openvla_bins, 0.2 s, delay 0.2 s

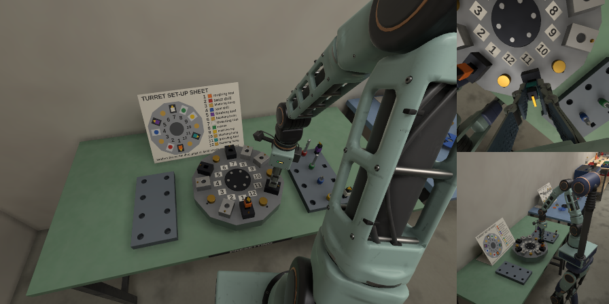R 158 94 723, 0 66 76, 31 -72 62, 19. Base. Camera 723, 0 -65 -76

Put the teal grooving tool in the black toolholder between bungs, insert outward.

128 127 127 128 128 128 55 128 128 128
